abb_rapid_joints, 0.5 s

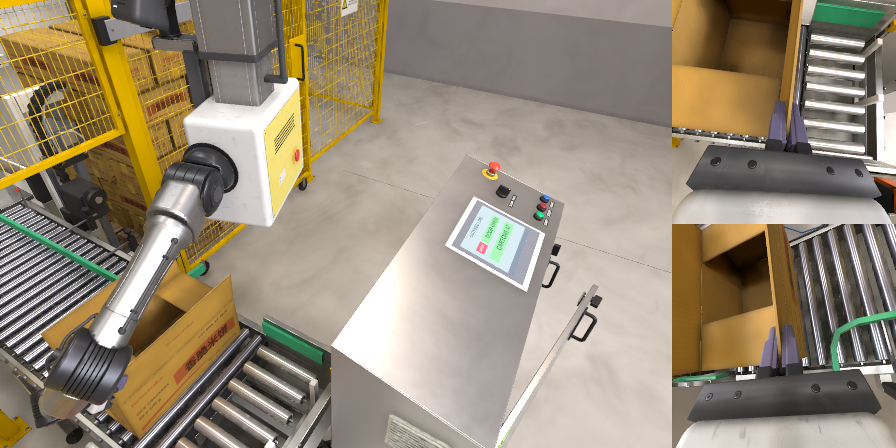R joints 9 24 -44 100 60 -51 -35, 382 -15 943, 13 77 -63, 93 -31 -20, 3. L joints 4 75 -53 87 -48 61 -138, 246 440 945, -18 -74 -64, -94 32 -11, 3. Torso joints 564. Base. Camera -407 883 1913, 16 -76 -62, -98 -21 0
T_ROB_R: MoveAbsJ [9.3,24.0,-44.2,100.4,60.0,-50.9,-34.9], vmax, fine, tool0;
T_ROB_R: g_MoveTo 2.6;
T_ROB_L: MoveAbsJ [3.8,75.4,-53.2,87.4,-48.3,61.4,-138.4], vmax, fine, tool0;
T_ROB_L: g_MoveTo 2.6;
Set_torso [564.4];
Set_base [0.0,0.0,0.0];

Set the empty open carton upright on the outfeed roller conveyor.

T_ROB_R: MoveAbsJ [8.4,23.0,-43.8,97.2,60.7,-49.5,-38.0], vmax, fine, tool0;
T_ROB_R: g_MoveTo 0.0;
T_ROB_L: MoveAbsJ [3.9,72.7,-53.5,84.0,-48.8,62.1,-139.8], vmax, fine, tool0;
T_ROB_L: g_MoveTo 0.0;
Set_base [0.1,-0.1,0.0];
